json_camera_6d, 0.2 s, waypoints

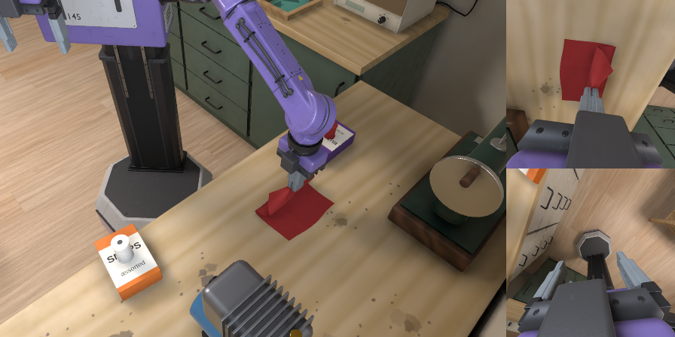R -419 -242 770, -4 66 75, -100 -4 -2, 94. L 95 33 889, -5 65 76, -67 -58 45, 2. Camera 763, 4 -65 -75
{"right": {"position": [-0.419, -0.242, 0.770], "rotation": [-0.017, 0.755, -0.656, -0.999, -0.039, -0.019], "gripper": 0.094}, "left": {"position": [0.095, 0.033, 0.889], "rotation": [-0.737, 0.493, -0.462, -0.674, -0.582, 0.454], "gripper": 0.002}}

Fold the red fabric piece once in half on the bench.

{"right": {"position": [-0.418, -0.242, 0.771], "rotation": [-0.017, 0.755, -0.655, -0.999, -0.039, -0.020], "gripper": 0.094}, "left": {"position": [0.112, 0.065, 0.895], "rotation": [-0.737, 0.490, -0.466, -0.675, -0.576, 0.461], "gripper": 0.001}}
